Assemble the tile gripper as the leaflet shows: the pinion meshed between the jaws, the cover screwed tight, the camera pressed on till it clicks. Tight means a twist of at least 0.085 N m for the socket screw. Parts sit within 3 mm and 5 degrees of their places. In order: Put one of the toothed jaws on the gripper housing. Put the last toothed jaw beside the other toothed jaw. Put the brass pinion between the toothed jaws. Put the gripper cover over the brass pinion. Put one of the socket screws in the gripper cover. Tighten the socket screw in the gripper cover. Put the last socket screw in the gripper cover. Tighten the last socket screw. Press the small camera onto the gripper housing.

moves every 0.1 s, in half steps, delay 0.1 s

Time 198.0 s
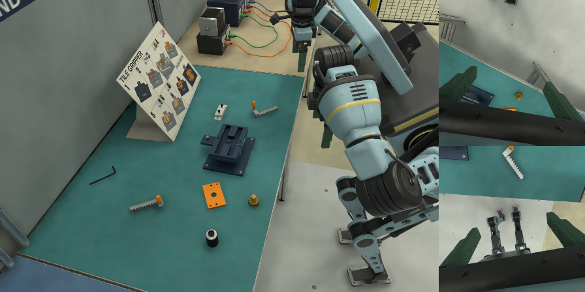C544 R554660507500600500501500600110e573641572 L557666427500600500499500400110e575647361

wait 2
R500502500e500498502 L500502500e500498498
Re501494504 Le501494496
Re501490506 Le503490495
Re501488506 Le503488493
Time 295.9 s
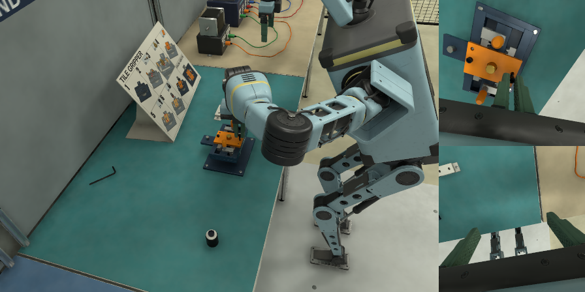C544 R534660558500600500530500595110e575625621 L502697459498600499598502482009e526631387

L500510502
L500506500
hold
hold
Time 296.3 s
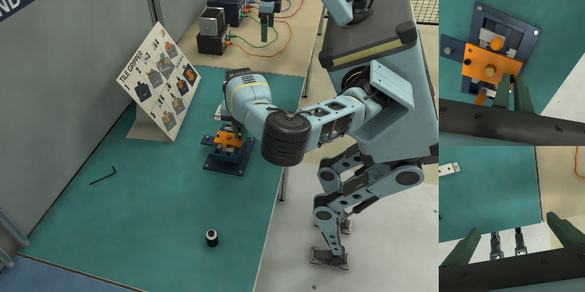C544 R534660558500600500530500595110e575625621 L502699459498600499598502482009e526632387

L500504500
L500508500
L500510500e498496502
L502508500
hold
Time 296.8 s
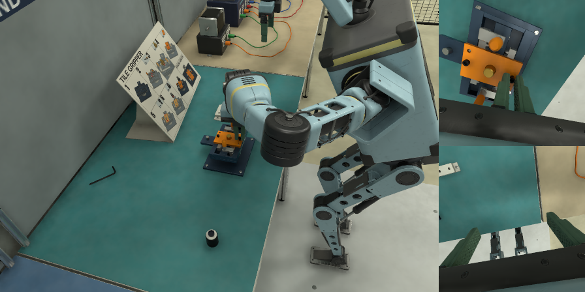C544 R534660558500600500530500595110e575625621 L502700459498600499598502482009e525631387

L500502502500506500500
L500502502500544500500
L500502502500586500500
L500502502500606500500e502506498
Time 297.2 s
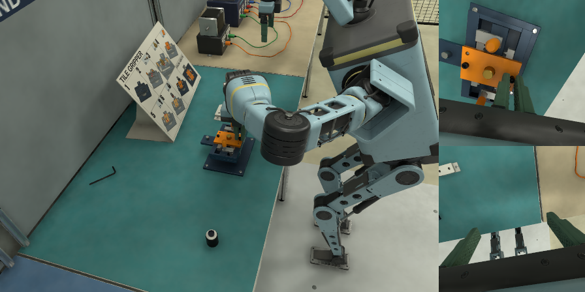C544 R534660558500600500530500595110e575625621 L502700459498600499592502461009e525633387

L500504502500610500500e502504498
L500504502500610500500e501508496
L500504502500610498500e501508496
L500504502500610498500e501508496
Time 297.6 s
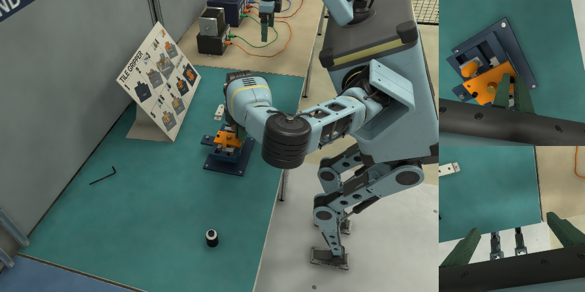C544 R534660558500600500530500595110e575625621 L503700459498600501525501403009e526634386

L500504502502610500500e501508496
L500504502502610500500e501506496
L500504502500610500500e500506498
L500504502500608500500e498508500
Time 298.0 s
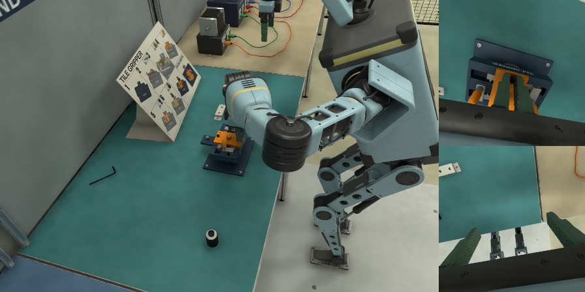C544 R534660558500600500530500595110e575626621 L503700459499600502456502410009e526635385

L500504502500608500500e498506500
L500504502500610500500e496506501
L500504502500610500500e496506501
L500504502500610500500e497504503
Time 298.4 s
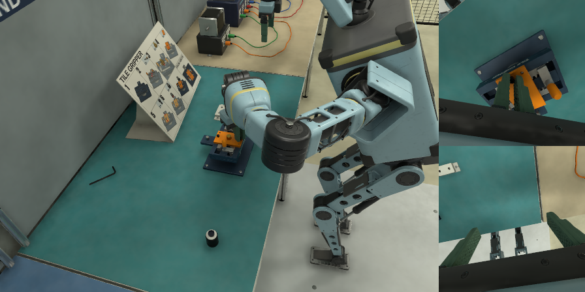C544 R534659558500600500530500595110e575625621 L503700459501600501402501480009e525636385

L502504502500610500500e497506503
L502504502500610498500e497506503
L502504502500610498500e497504503
L502504502500610500500e497506503
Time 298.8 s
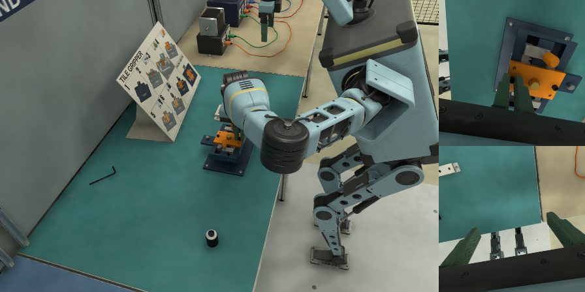C544 R534660558500600500530500595110e575626621 L503700459502600500413502549009e525637386

L502502502502610500500e498504500
L502502500502610498500e498506500
L502502500500610500500e498506500
L502502500500608500500e498504500
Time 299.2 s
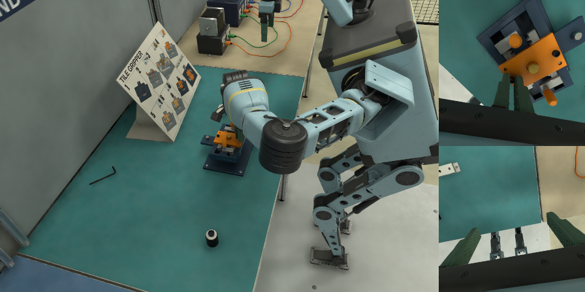C544 R534660558500600500530500595110e575625621 L503700459502600499476501597009e524638386

L502502500500608500500e498502502
L500502500500610500500e498504502
L500502500500610500500e498506502
L500502500500608500500e500506500
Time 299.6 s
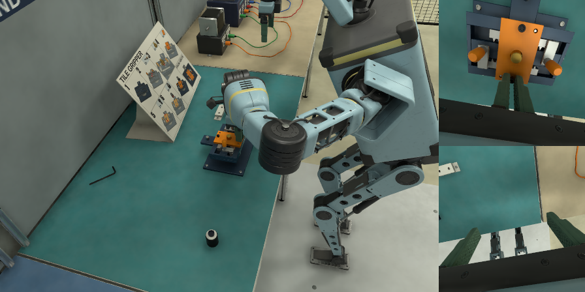C544 R534660558500600500530500595110e575625621 L502700459500600498563502578009e524638386

L500502500500600500500e500504500
L500502500500564500500
L500502500500524500515
L500502500500504500508
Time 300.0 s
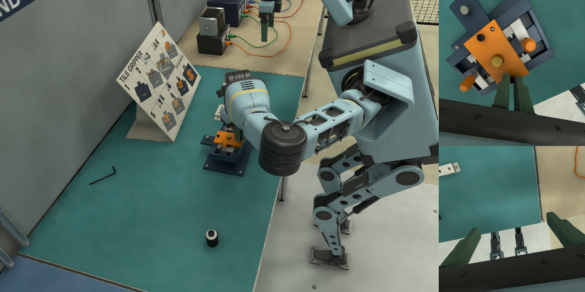C544 R534660558500600500530500595110e575625621 L502700459499600498592502540010e524639386

L500500500
hold
L500500500500492500500
L500500500500452500500
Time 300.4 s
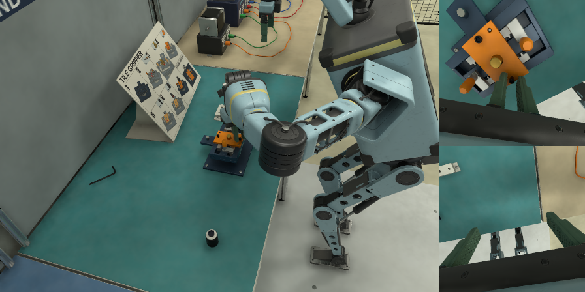C544 R534660558500600500530500595110e575625621 L503701459499600498592502540017e524639386

L500500500500410500500
L500500500502392502500e502494500
L500500500502390502500e502492502
L500498500500390502500e502492500
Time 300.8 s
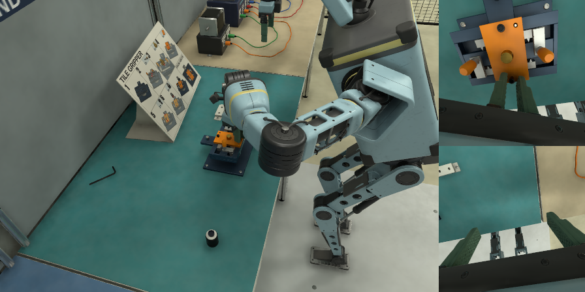C544 R534660558500600500530500595110e575625621 L502701459499600499540501592017e524638386

L502500500500388500500e500498500
L500498500500388502500e500496500
L500504500500388502500e500496500
L500504500502390502500e502498500
